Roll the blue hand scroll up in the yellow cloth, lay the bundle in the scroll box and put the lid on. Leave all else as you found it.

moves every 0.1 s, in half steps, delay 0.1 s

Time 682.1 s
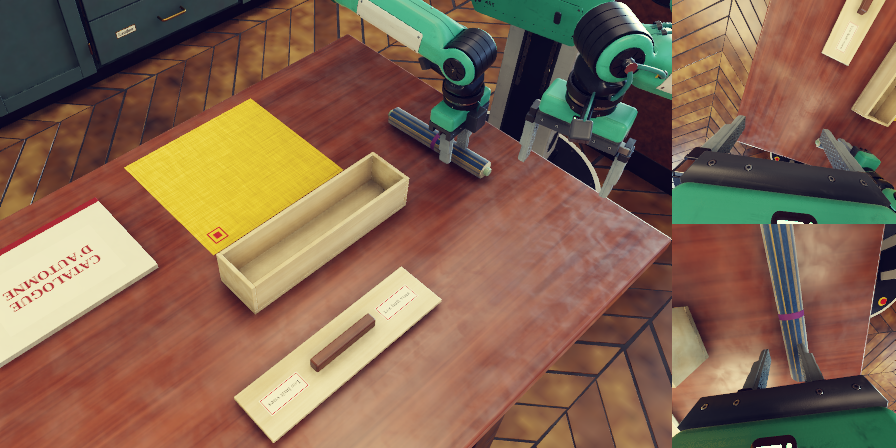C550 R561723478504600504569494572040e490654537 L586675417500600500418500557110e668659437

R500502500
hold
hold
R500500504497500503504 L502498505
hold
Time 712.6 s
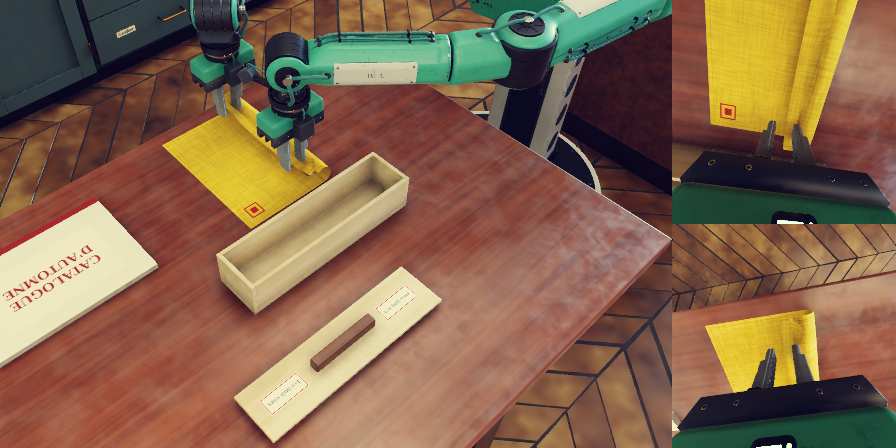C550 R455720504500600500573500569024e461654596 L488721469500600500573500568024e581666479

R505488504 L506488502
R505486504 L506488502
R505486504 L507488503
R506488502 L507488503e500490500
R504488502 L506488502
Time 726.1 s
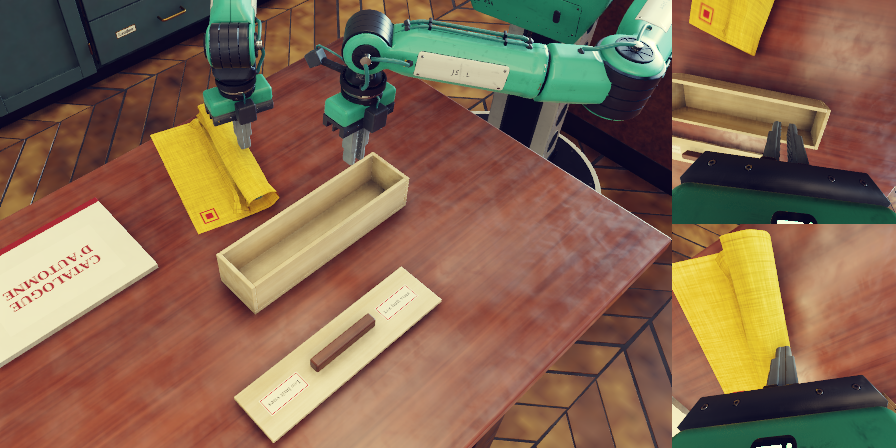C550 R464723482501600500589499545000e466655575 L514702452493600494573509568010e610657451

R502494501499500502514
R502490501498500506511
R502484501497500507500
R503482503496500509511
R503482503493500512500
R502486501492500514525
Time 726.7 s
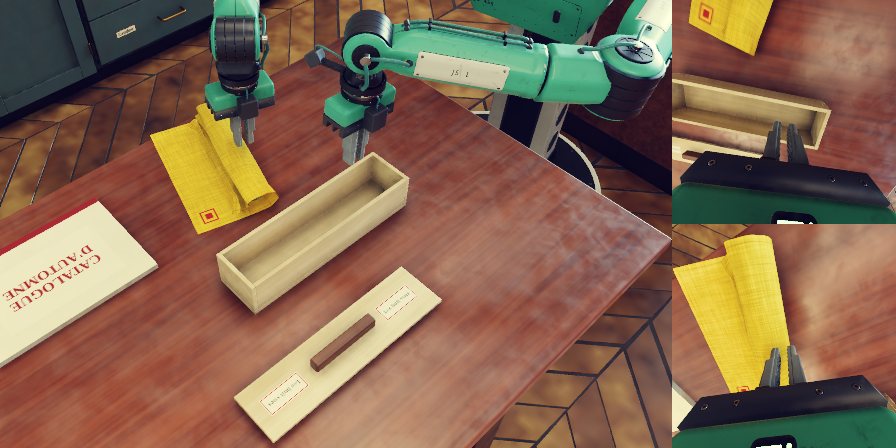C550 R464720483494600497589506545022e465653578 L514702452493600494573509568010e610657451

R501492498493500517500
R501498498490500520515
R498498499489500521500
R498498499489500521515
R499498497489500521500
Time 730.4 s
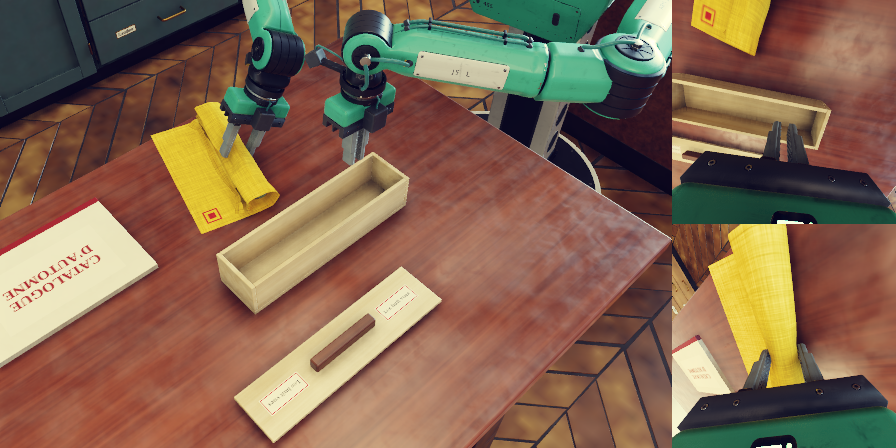C550 R460728481462590479580543542040e464654581 L514702452493600494573509568010e610656451

R514490508509496482500
R516490509510494480505
R515492511512494481500
R517494511512494481500
R518492509512494481500
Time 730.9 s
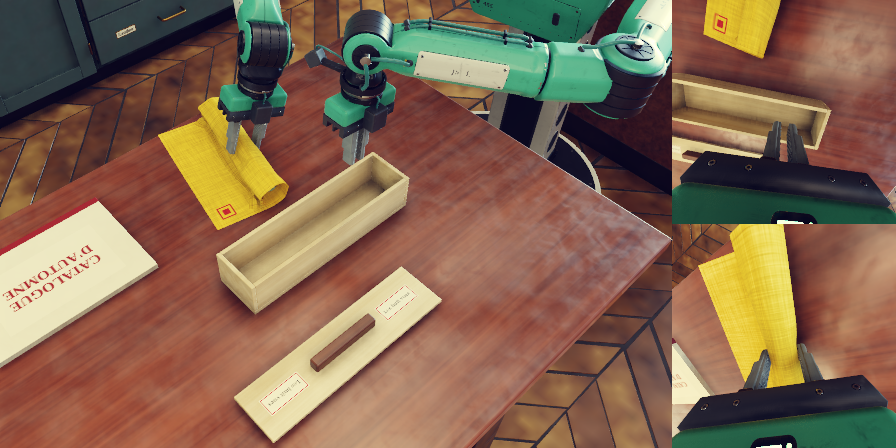C550 R464726483479597487583524550039e464654581 L514702452493600494573509568010e610656451

R518494509512496481500
R515494511512496481500
R516494509512494481505e504502484
R516496509512494481500e506502481
R517496511514494482500
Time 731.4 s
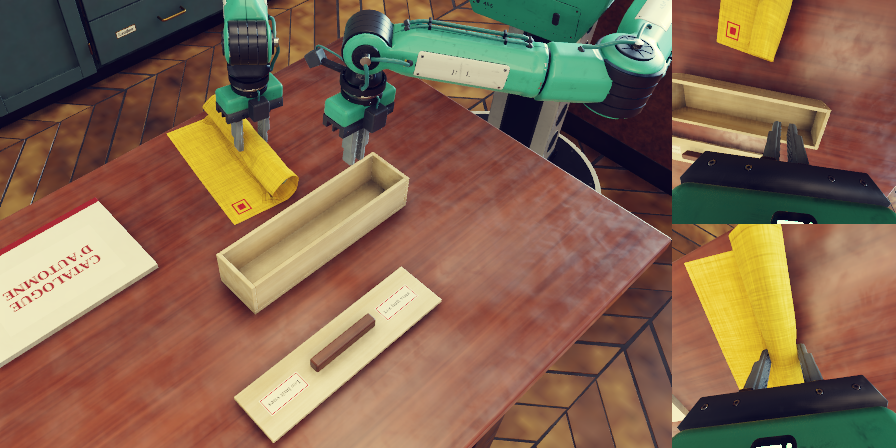C550 R468725485498600498583502556039e465654578 L514701452493600494573509568010e610656451

R517496511514494482500
R516496509512494481500
R518496509512496481500
R517496511513496484500
R517498511515494485500
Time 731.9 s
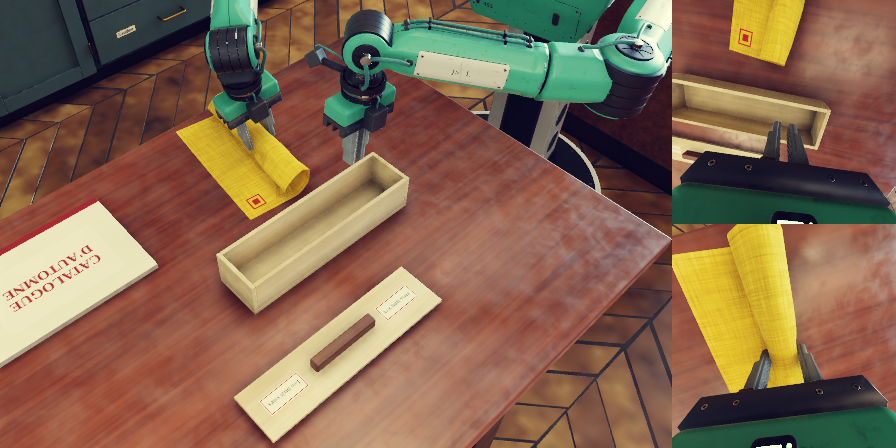C550 R472725488516598511578480559038e466657574 L514702452493600494573509568010e610656451

R517498511514494482500
R516498509514494482500
R515498511516494483500
R516500509516494483500
R516500509513496484500
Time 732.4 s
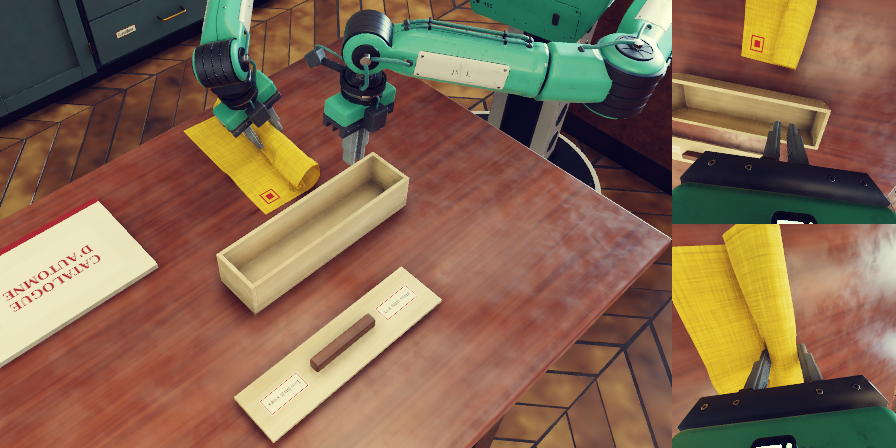C550 R476725491531591526570459559038e468660568 L514702452493600494573509568010e610656451

R516500509512496486500
R514500508512496486500
R512500507511496489500
R510500506508496490500
R508498506507496494500
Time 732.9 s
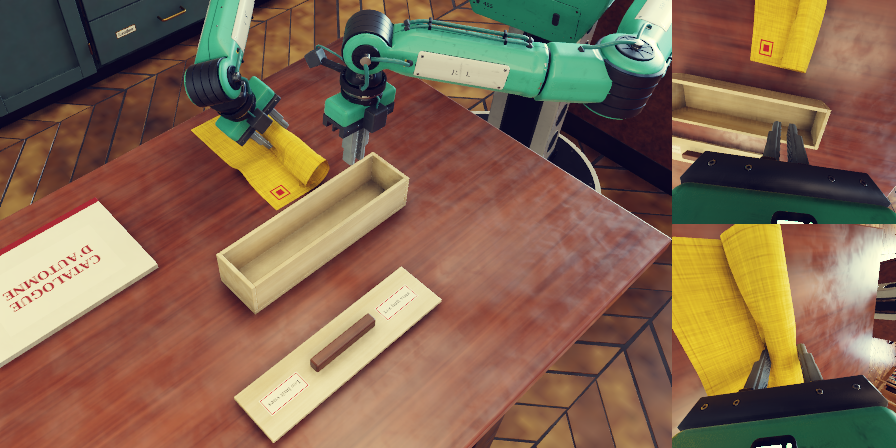C550 R479726493542582538560443556038e471664563 L514702452493600494573509568010e610656451

R506498502503498497500
R504498502503500499500
hold
hold
hold
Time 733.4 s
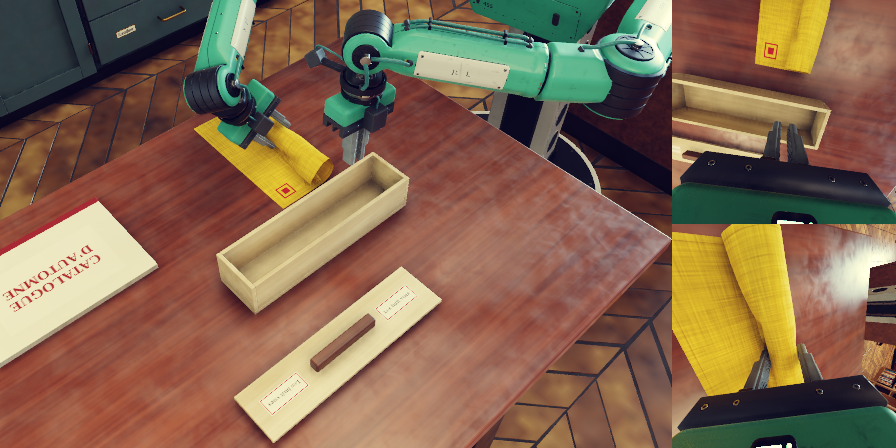C550 R480726493543581541559441555038e471665562 L514702452493600494573509568010e610656451

R502496501500500500515
R500494500500500500517
R501492498
R499494497499500502508
R499492497497500503500
R500492500493500506500
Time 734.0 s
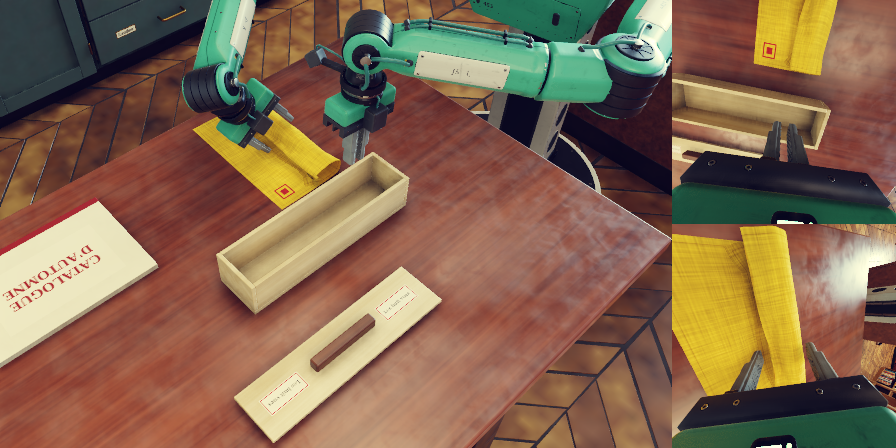C550 R479725493543581540559442555063e471664562 L514702452493600494573509568010e610656451

R502492501489500511500
R502494501485500515500
R502496501483500519500
R502496501480500522500e487478531
R504498502480500522500e488478534
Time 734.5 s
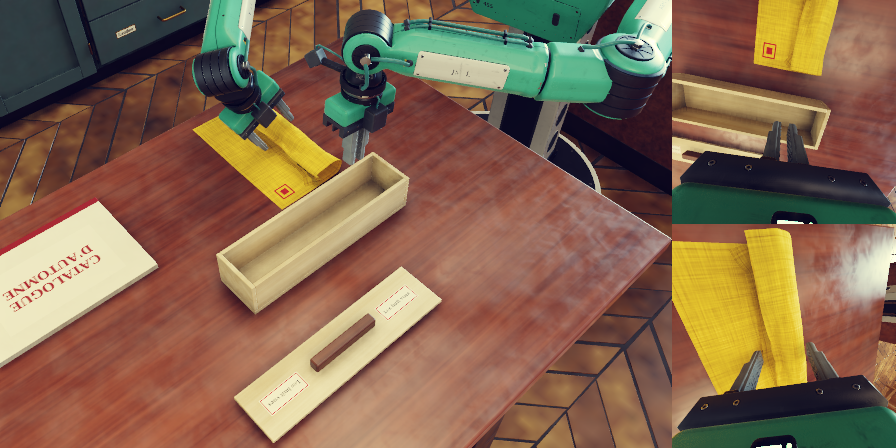C550 R479724493529592527567460563063e467659570 L514702452493600494573509568010e610656451

R504496502478500521500
R504496502478500521500
R504496502480500522500
R503498503480500522500
R502498501480502522500
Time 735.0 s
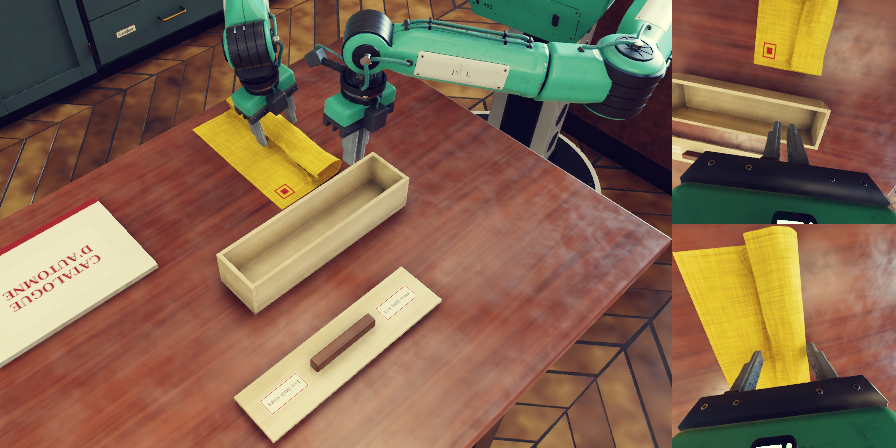C550 R479724493510599510572486568063e464655580 L514701452493600494573509568010e610657451

R502500501480502522500
R504500502479500524500
R504500502477500523500
R504500502478500521500
R504500502480500522500
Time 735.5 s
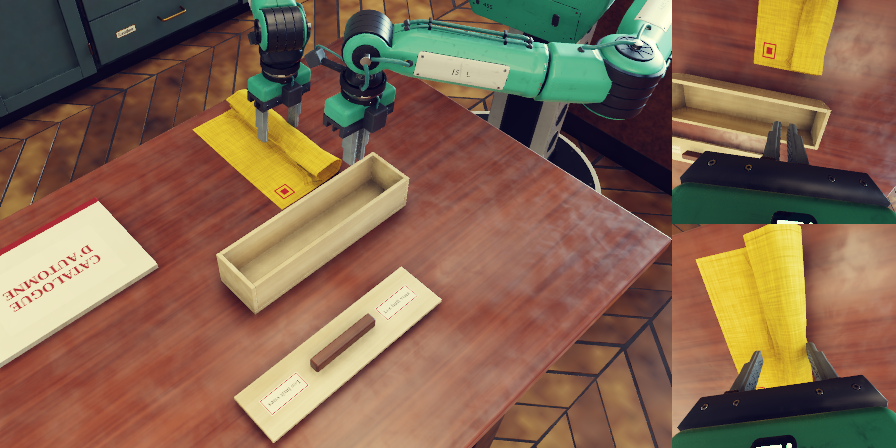C550 R479725493487598487572518567064e462653588 L514702452493600494573509568010e610657451

R502502501480500522500
R502502501480500522500
R501502503480500522500e497500512
R502500501481500520500
R504500500484500517500
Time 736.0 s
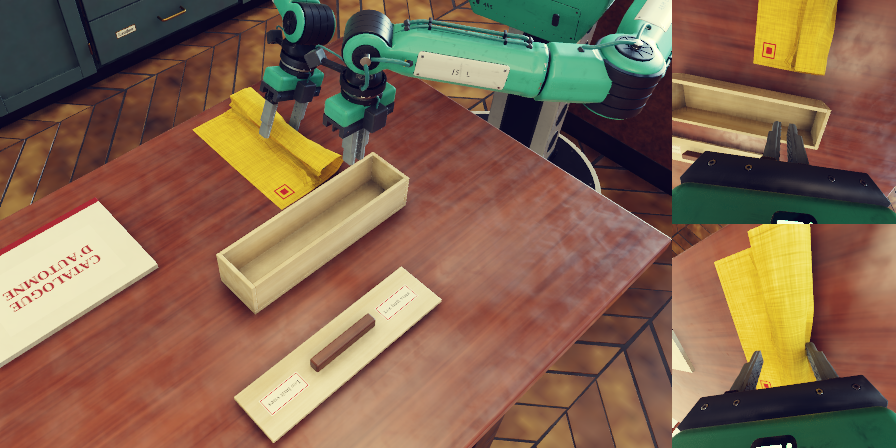C550 R479725493469590471566543562063e461653593 L514701452493600494573509568010e610656451

R502502501488500513500
R500500500492500508500
R502498501
hold
hold
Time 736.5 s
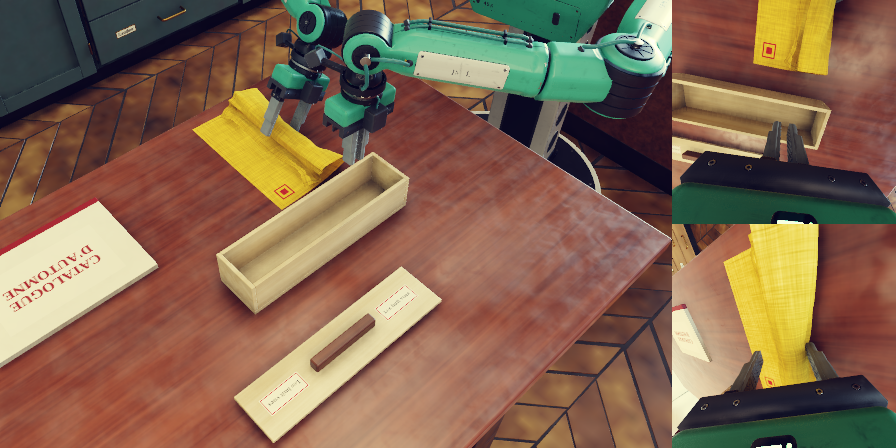C550 R479726493462585464562553558063e461655594 L514702452493600494573509568010e610656451

R504496502500500500506 L504498502500500500504
R504494502500500500509 L504498502500500500506
R506494502
R508492506500500500518 L503498503501500498506
R510488508 L502500505
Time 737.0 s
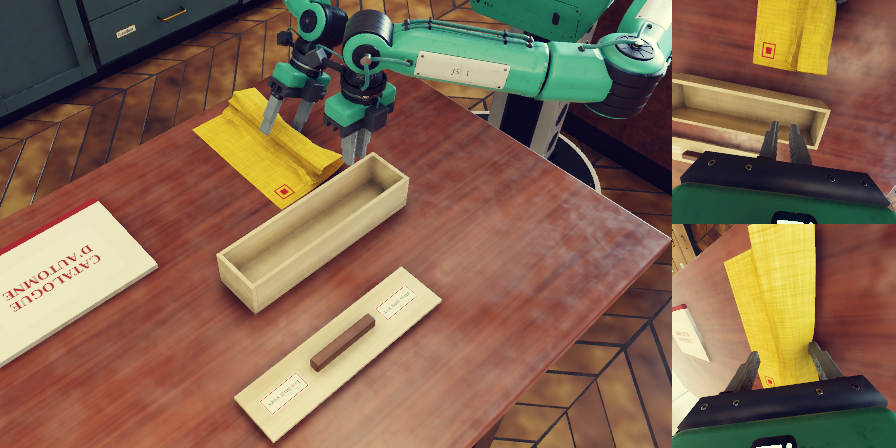C550 R480725494462585464562552558081e461654594 L514702452494600495573508568022e610656452

R510486508503500499509 L500500506503500499508
R508484508503500497500 L499500508503500499500
R508482508504500495500 L498502510503500497509
R504476510508500492500 L497502514
R500470511511500489503 L496502516503500497512
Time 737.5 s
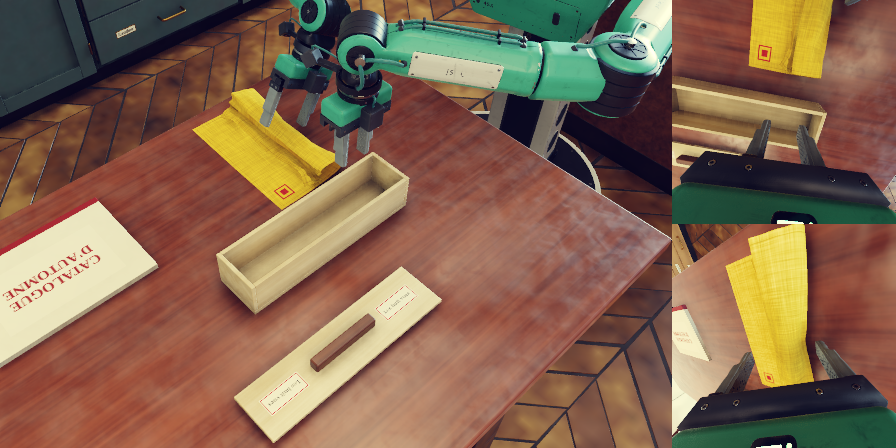C550 R482721496465588467565547560090e461652596 L513702455496600497573505568039e608657453

R497468514512500487500 L497504518504500495500
R493470517512500487500 L495506522505500493512
R489476517512500487500 L489506526507500494500
R489482517512500487500 L485508531507500494512
R489490517514500486500e501490503 L484510534507500494500
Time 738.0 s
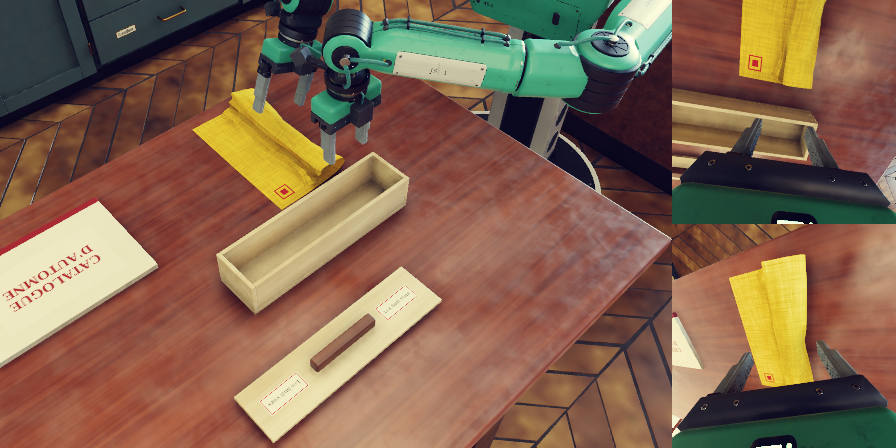C550 R478714501478595479570530565093e461649600 L509705462503600503573496568075e602659457

R489496517515500485504 L483512536507500494512
R487498516515500485500 L483512536506500492500
R483498519515500485500 L483512536506500492508
R483498521515500485497 L484512534507500494500
R483498519515500485500 L486512529506500496500
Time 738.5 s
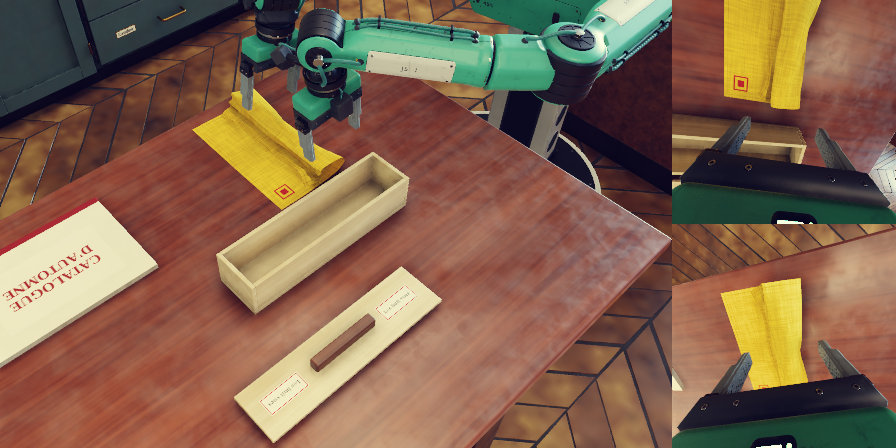C550 R474714505492599492573512568094e461649601 L504709471509599509572487568095e592661465

R484496517515500485500 L488512523504500495500
R484496517515500485500 L487514521504500495500
R487498516515500485500 L487514521504500495500
R489498515515500485500 L489514521504500495500
R493502512514500486500 L492514520504500495500
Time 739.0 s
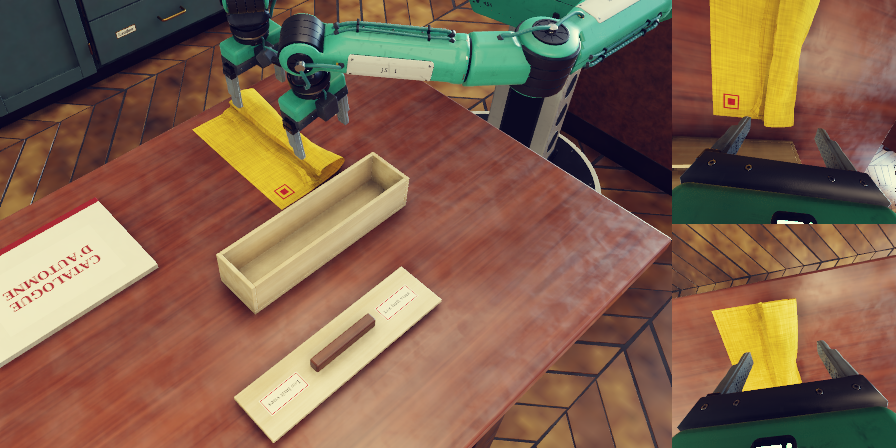C550 R469714510507600506573491568094e461650599 L500713477514598513571481567095e586664473

R494506508512500487500 L493514517504500495500
R496510505511500489500 L492514514503500497500
R498512506508500492500 L495512513503500497500
R498512506507500494500 L496510509503500497500
R498510504507500494500 L497506507
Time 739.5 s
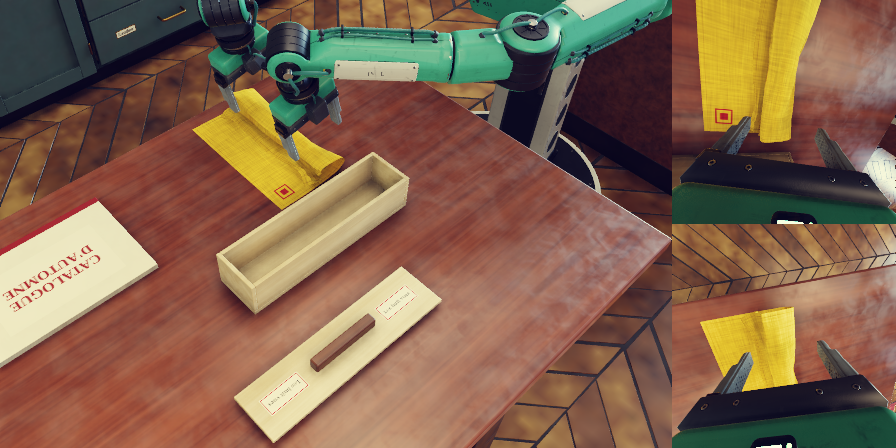C550 R467717512518597516571476566094e461652596 L497717480518597517571475566095e581666479

R501506503504500495500 L500504506
R502502501 L503502503500500500500
L503500503
R502498501502500501500
hold
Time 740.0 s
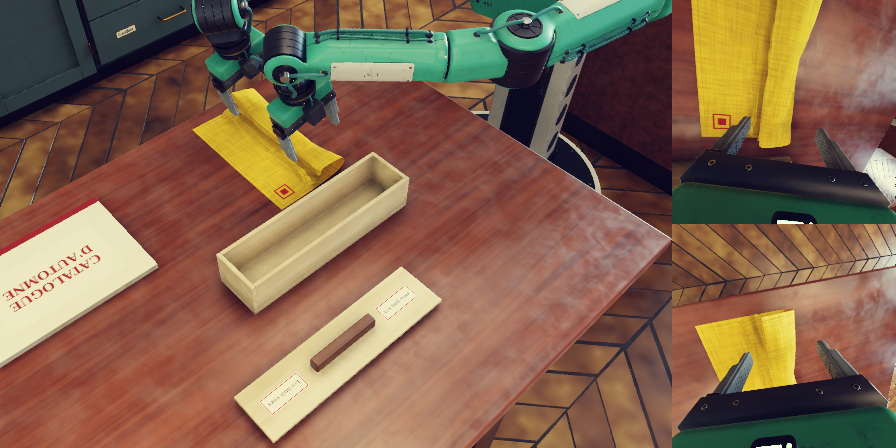C550 R467718512519597518571474566094e461653595 L497718481519597517570475566095e580666481

R503498499500500500500
R502498501500500500503 L504498500500500500503
R502502501 L504502500
R502506501500500500495 L502506501502500501495
R502512501 L502512501502500501495
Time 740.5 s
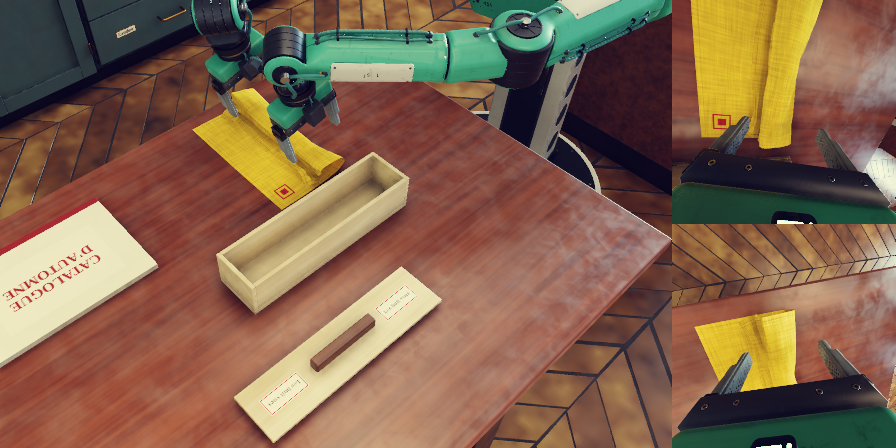C550 R467719512519596518570474566092e461653594 L496719481519597518571474566090e579667481

R502516501500500500495e500502494 L502516501500500500495
R503516499 L503518499500500500495
R501516498499500502495 L503516499
R500518500 L503516499500500500495
R500516500500500500495 L502516501
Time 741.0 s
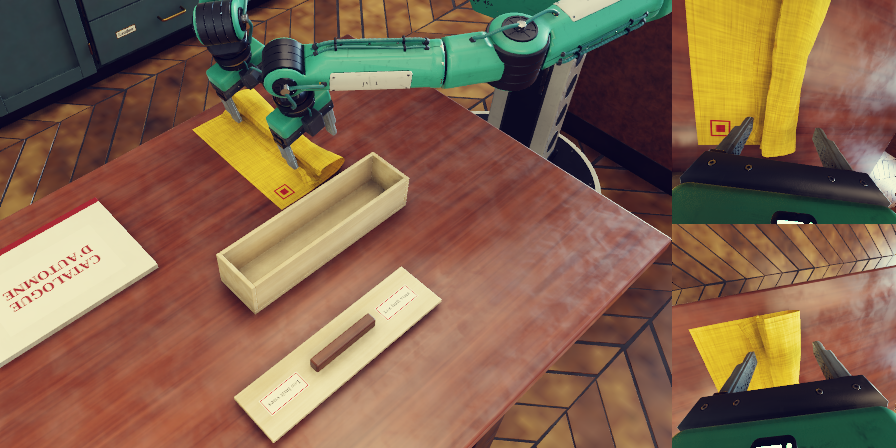C550 R467725511519597518571474566077e461654593 L496725480519596518570474566083e579669483

R500512500 L504514502499500502495
R502508501500500500495 L504510502
R504504500 L504506500500500500495
R504502502500500500495 L506502502
R504502502 L505500504498500499495
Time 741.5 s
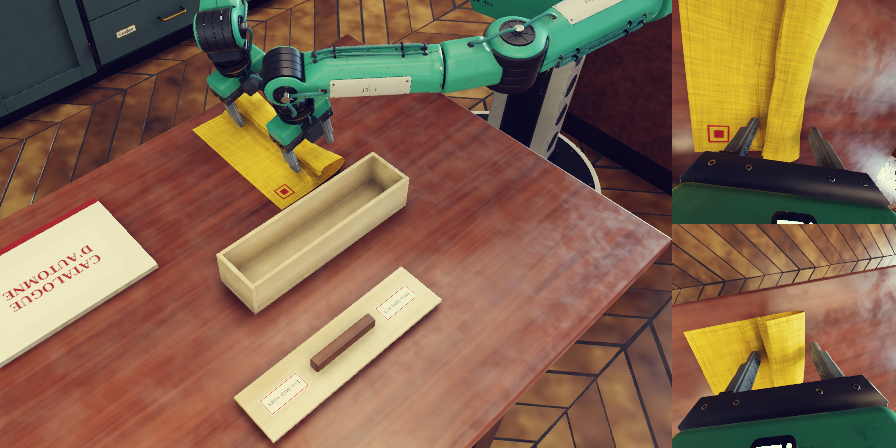C550 R467727511519596518570474566067e461656593 L496727481519597518571474566074e579671483

R502502501500500500495 L504500502
L504502500500500500495
R501500498499500502495 L503502499
R502500496 L501500498500500500495
R501500498500500500495 L500498500
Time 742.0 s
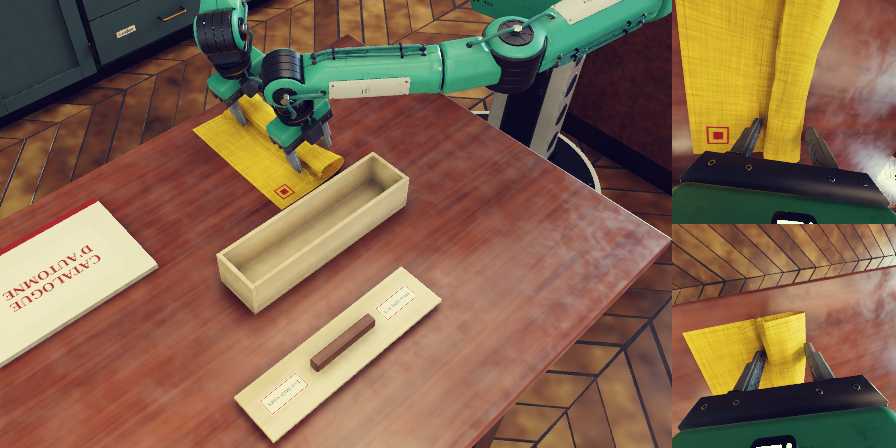C550 R467728511519597518570474566057e461656592 L496728480519597518570474566059e578671484

R498500499 L503498499499500502495
R501498498500500500495 L503498499
R503496499 L503498499500500500495
R502496501500500500495
L506498502500500500495
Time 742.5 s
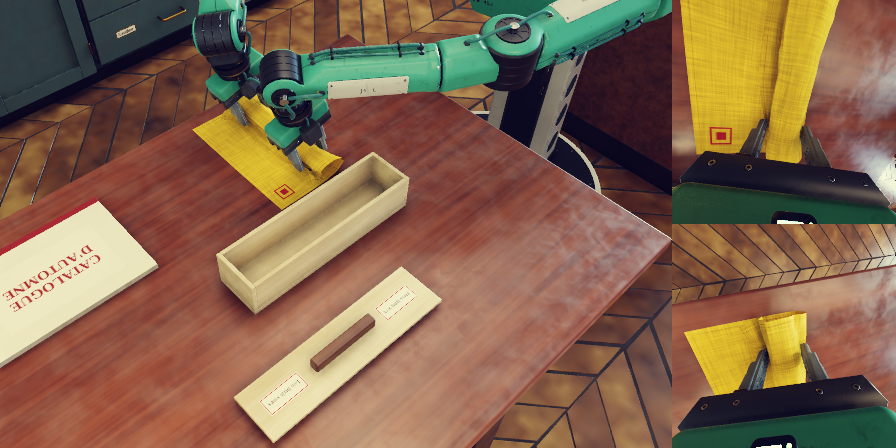C550 R466728511519596518570474566042e461656592 L495728480519597517571474566044e577671485

R503498499500500500495
L504498500500500500495
R502498501500500500495
L503496503500500500495
hold
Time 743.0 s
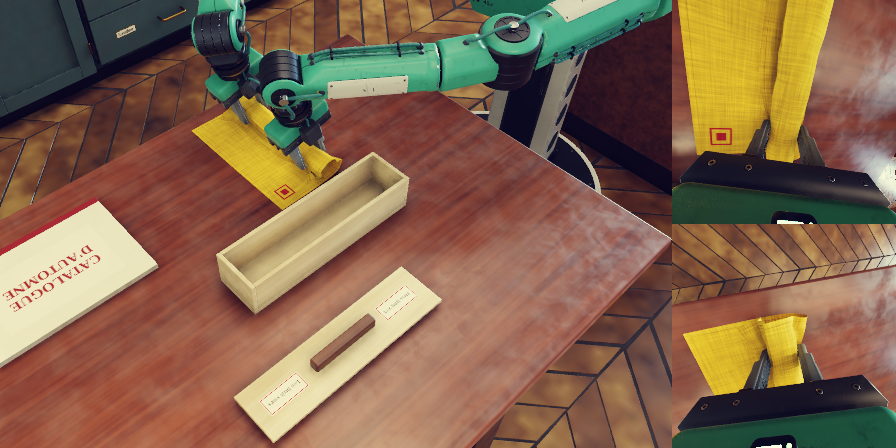C550 R466728511520596518570473566039e461656592 L495728480519597518570474566039e577671485

L506498502499500502495
hold
hold
hold
R504496502 L504494502
R503492503 L504492502
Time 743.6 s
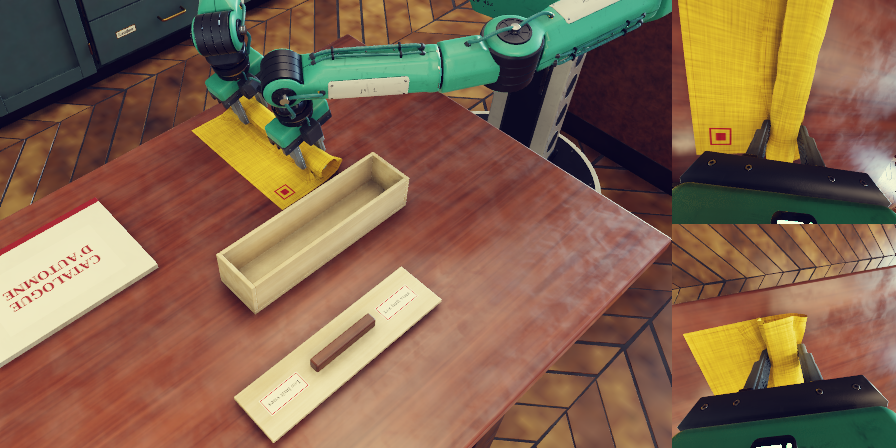C550 R466728511519596518570473566038e461656592 L495728480519597517570475566039e578671484

R505488504 L506488502
R507484505 L507486503
R507482505 L509482504502500501500
R507480505 L509480504e499486497
R508478508 L510478506501500498500
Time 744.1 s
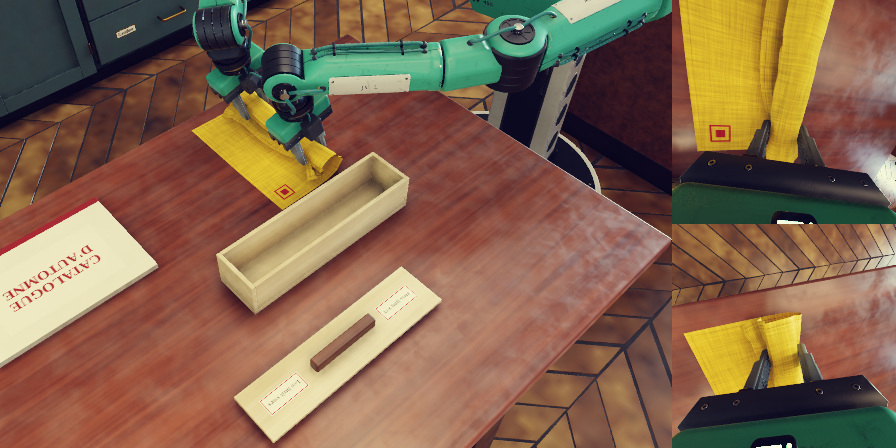C550 R467725512519596518570474566038e461655594 L496725481518597518571474566039e579669482

R509478510 L512478507
R511480511 L513480510
R511482509503500499500 L514482508503500499500
R513484510 L516484509
R513486510503500497500 L516486509502500496500
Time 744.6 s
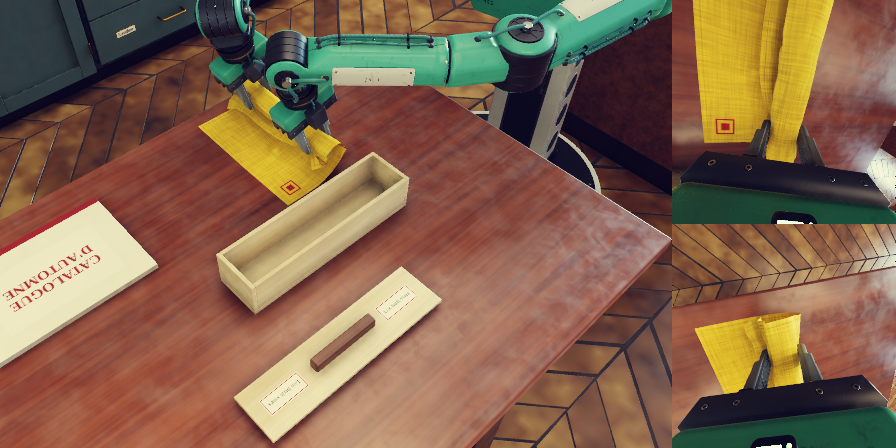C550 R469720514520596519570472565038e461653596 L498720483519596519571473565039e581667478

R514486512504500495500 L517486511504500495500
R515486515504500495500 L518486514505500493500
R517486518507500494500 L520486515505500493500
R518488518507498494500 L520488515507500494500
R519490517508500492500 L522492515508500492500
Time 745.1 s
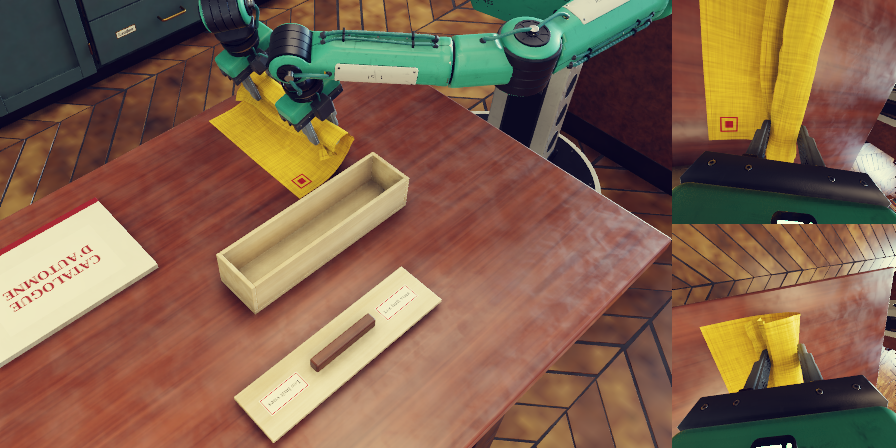C550 R474717518525594523569466564038e461652598 L503717487525594523569466564039e583668477

R519492517508500492500 L522492515508500490500
R517496516508498492500 L520494515508500490500
R517498516508500492500 L519498517508500492500
R519498517508500492500 L522498515508500492500e498500499
R517496516508500492500e500502494 L520498515508500492500e498494499
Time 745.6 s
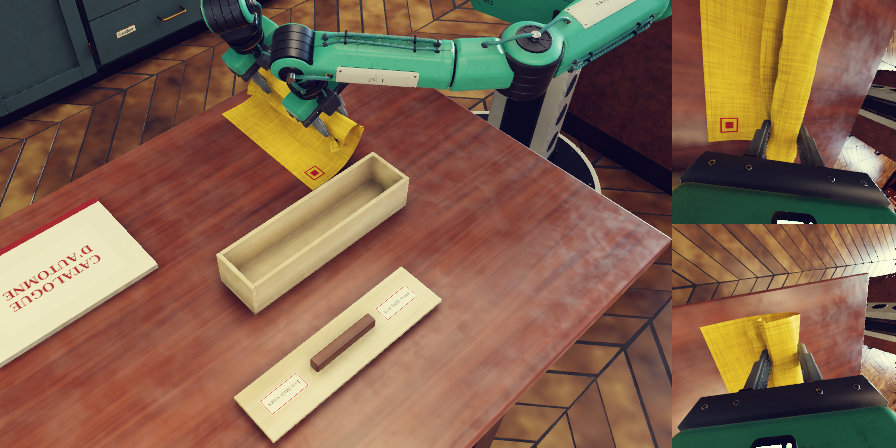C550 R478716522532590529566457562039e461654598 L507716491531590530566457561039e583669476

R517496516510500491500 L520496515508500492500e495498502
R519496517510500491500 L520496515508500490500e495500507
R519500517508500492500 L520500515508500490500e495500507
R517500518508500492500 L519500517508500490500e495500507
R517498516508500490500 L520498515508500492500e497502503
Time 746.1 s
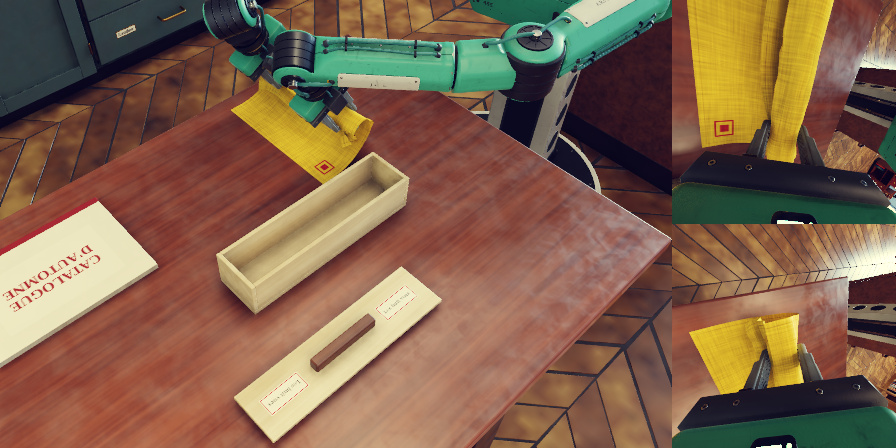C550 R483717526540584537562446557038e461654598 L512717495539584537562446557039e584668475

R516498513508500492500 L516498513508500492500e498502506
R513498512507500494500 L515500511506500492500e494500508
R511498511507500494500 L513498510505500493500e495498507
R508496508 L510496506e494496504
R507498505503500499500 L509498504501500498500e496496505
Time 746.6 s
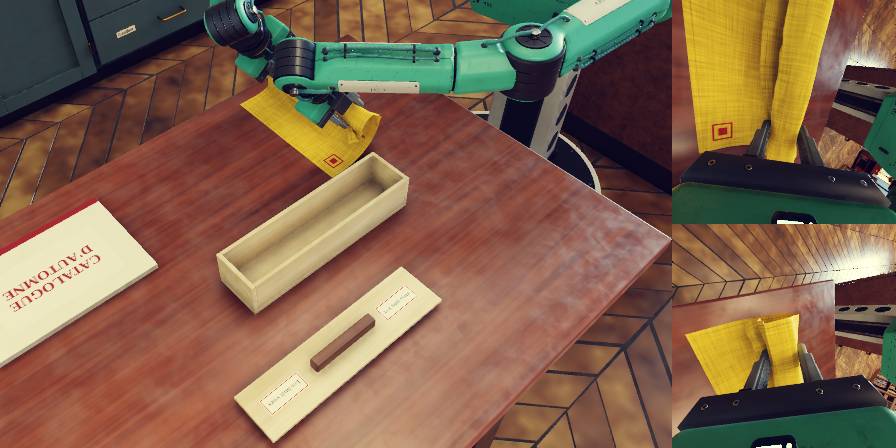C550 R486717529545579541558439554038e461655598 L515717498544579542558439554039e584668475

L506498502501500498500e497498507
R502498501 Le494500508
hold
hold
hold
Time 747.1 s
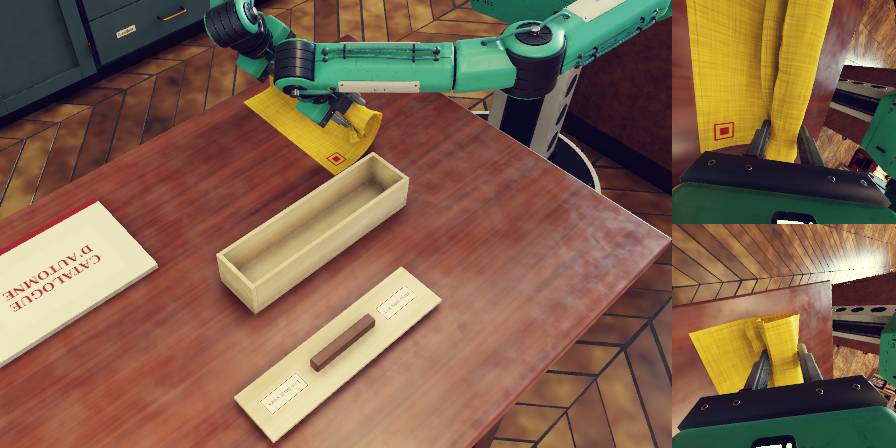C550 R486717529545579542558438554038e461655598 L515717498545579542558439554039e584667475

hold
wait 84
R502498501499500502492 L504498500499500502492
R502498501496500505500 L504498500496500505500
R502498501492500510500 L503498499492500508500
R502498501488500513500 L502498501489500511500
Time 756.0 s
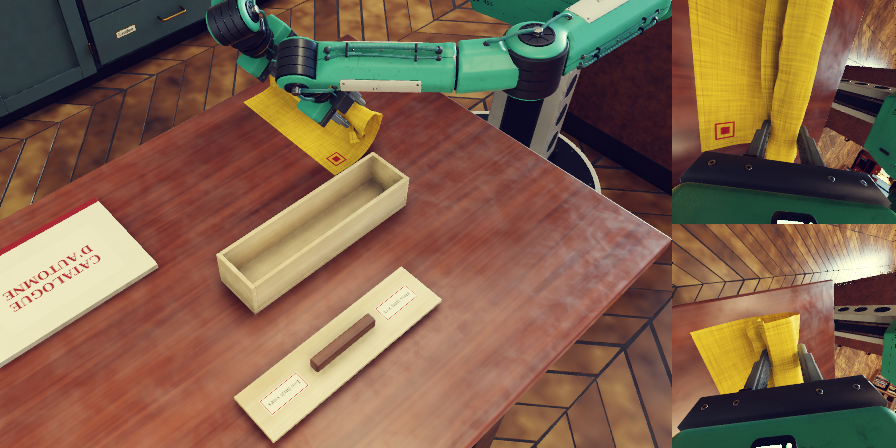C550 R486717529542582539560442556038e461654600 L515717498542582540560442556039e585666473

R500498500487500516500 L503498499485500515500
R501496498484500517500 L503498499483500519500
R501496498481500520500 L501498498483500521500
R500498500480500522500 L501498498481500520500e519476480
R501498498480500522500 L501498498478500521500e524472479
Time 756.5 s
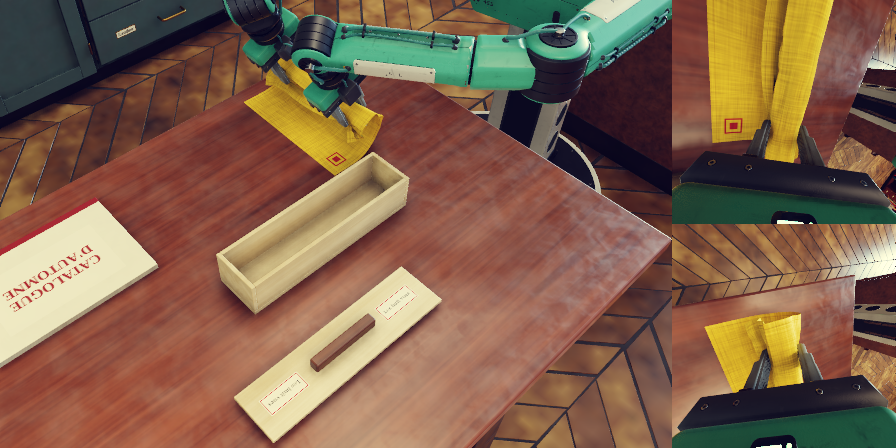C550 R485717529525594523569466564039e460653607 L514717498525594523569466564038e592661466

R499498497478500521500e502494527 L501498498479500524500e522476479
R499498497477500523500 L501498498480500522500
R501496498479500524500 L501496498480500522500
R500500500479500524500 L501500498480500522500
R499498497477500523500 L501498498480500522500
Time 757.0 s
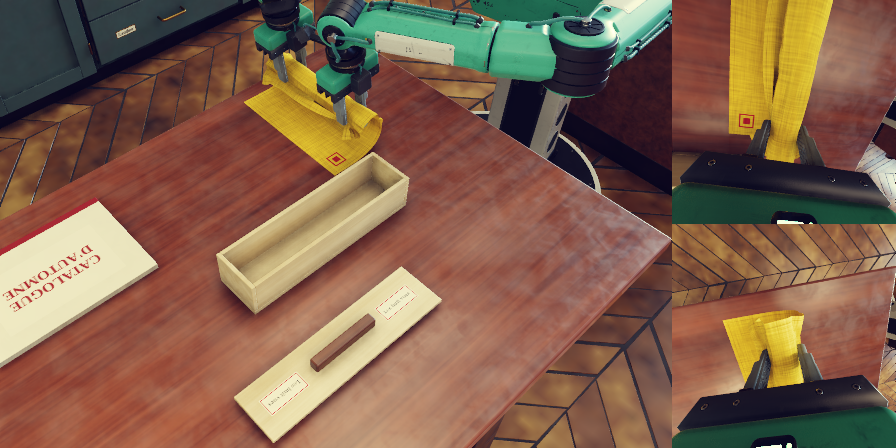C550 R485717528504600503573495568038e461652615 L514717497503600503573496568039e598655461

R498498499477500523500 L501498498480500522500
R500498500479500524500 L501498498480500522500
R500498500480502522500 L501498498478500521500
R501498498480500522500 L501498498477500523500e508474497
R500498500480500522500 L501496498479500524500
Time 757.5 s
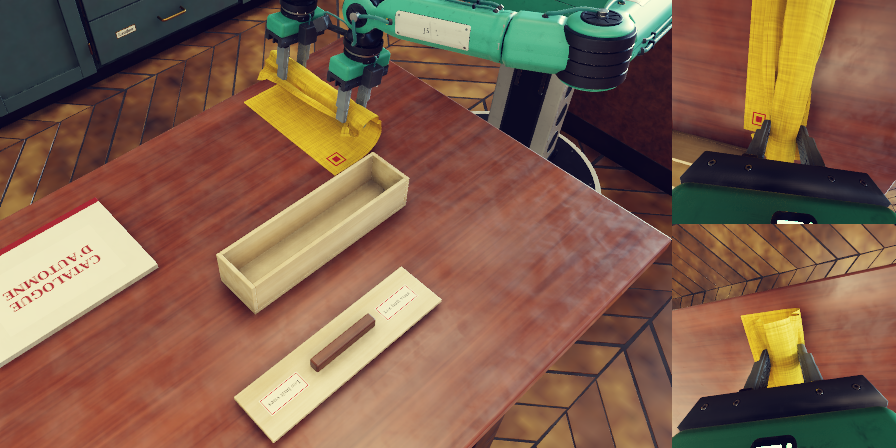C550 R484717528482597483571525566038e462653623 L513717497481597483571525566038e602649458

R500498500478500521500 L501496498479500524500
R501498498479500524500 L501498498478500521500
R500498500479500524500 L501498498478498521500
R500498500479500524500 L501498498479498524500
R498498499481500520500 L499496497480500522500
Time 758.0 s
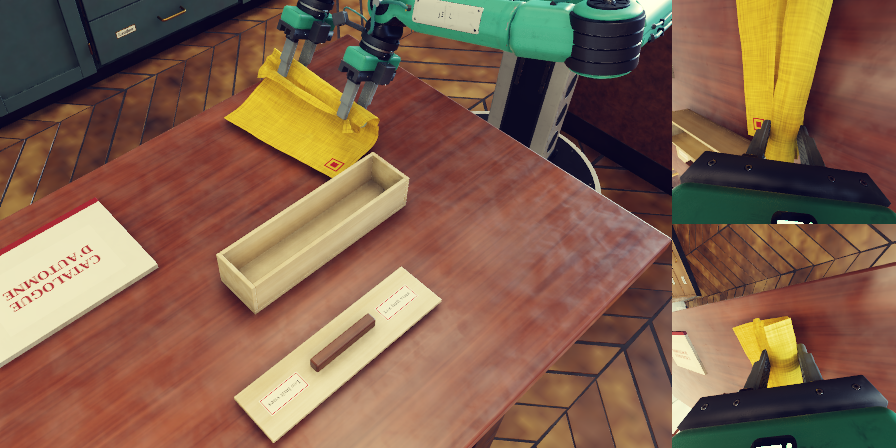C550 R484717527463586466563550559038e462655628 L513717496463587466563550559038e603645458

R499498497480500522500 L499496497477500523500e492488508
R500498500480500522500 L501498498479498524500e492492510
R502496501481500520500e500510504 L502498501483500521500
R502496501482500518500 L503496499483500519500
R501496498484500517500 L501496498485498515500
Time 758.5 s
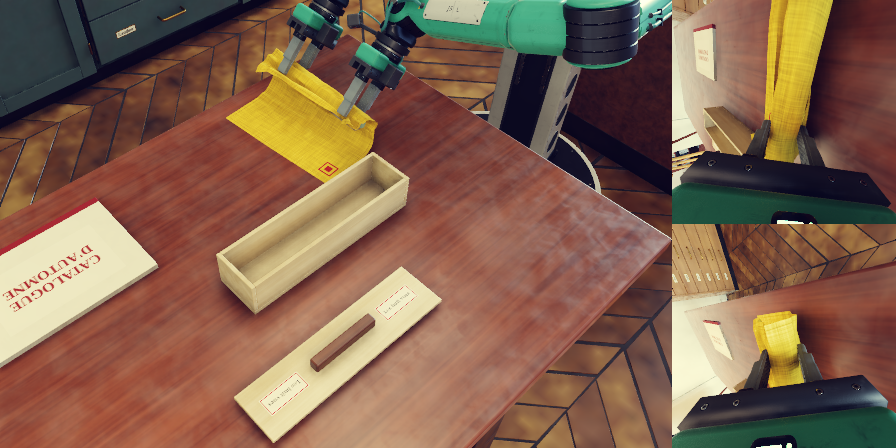C550 R483717527447569450550573547038e462659630 L512717496446568451550573547039e601642460

R500500500488500514500 L501500498488498513500
R501498498492500510500 L501498498492500510500
R504496500495500507500 L504498500495500507500
hold
hold
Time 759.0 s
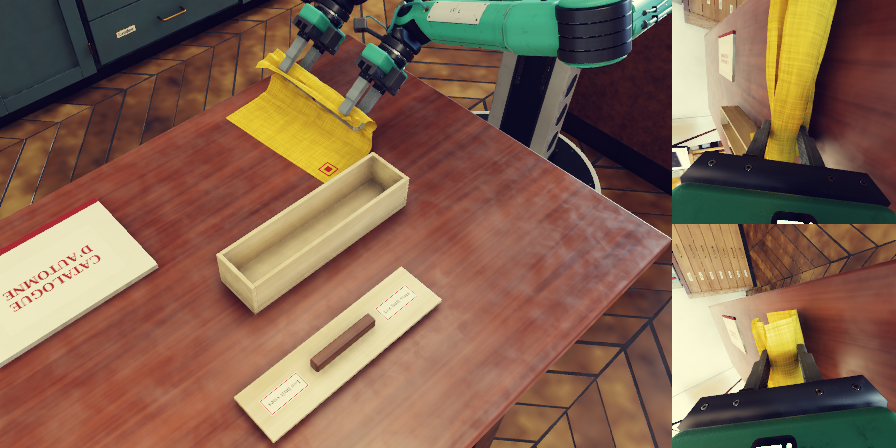C550 R483717527443562446545578543038e462661629 L512717495442562447545579542039e599643461

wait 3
L500496500
hold
R502498501
hold
hold
R502498501500500500514
